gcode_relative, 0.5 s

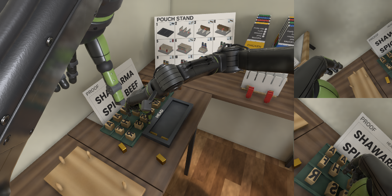R 521 -81 61, 5 0 -100, 100 6 5, 46, tips 15 4 124, 15 87 125, 6 44 74, -10 40 67, -22 39 60. L 448 116 352, 0 0 -100, -100 0 0, 96, tips 15 12 123, 21 -106 124, 4 -106 125, -13 -107 122, -28 -104 102. Base. Camera 240 256 514, 44 -63 -64, -85 -52 -7

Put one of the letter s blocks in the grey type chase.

T1 G91 G1 X0.8 Y0.4 Z-9.4 A0.0 B0.0 C0.0 S21.7
T1 M100 (thumb) 0.0 10.2 0.1
T1 M100 (index) 0.2 -9.9 0.2
